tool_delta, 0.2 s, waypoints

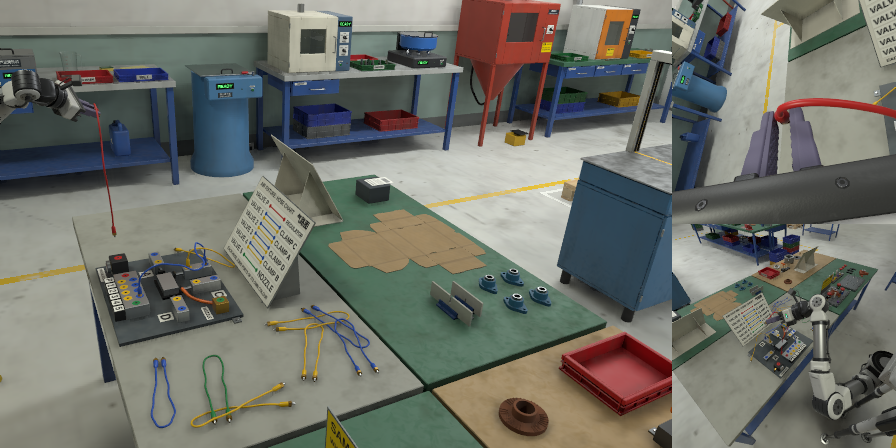R -695 466 1694, 43 47 77, 59 49 -64, 13. Base. Camera 1003, 2 43 90, 100 -5 0

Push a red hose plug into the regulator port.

R494468540505495483488 B500500500
